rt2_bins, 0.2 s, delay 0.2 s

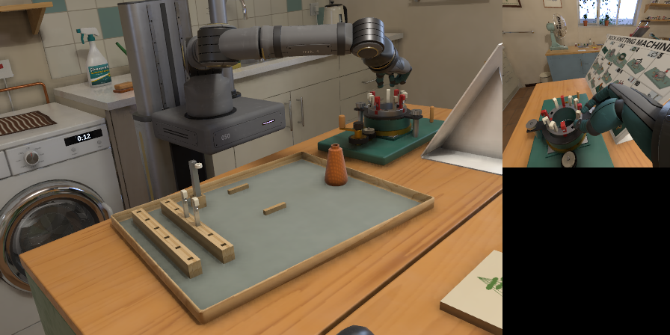R 494 215 1029, -59 38 -71, 56 83 -3, 8, tips 13 25 105, 13 54 106, 5 36 62. Base. Camera 1102 -728 1264, -72 59 -36, 66 75 -9

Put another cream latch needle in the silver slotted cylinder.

0 124 90 130 113 122 114 227 128 128 128 128 128 128 128 128 128 128 128 128
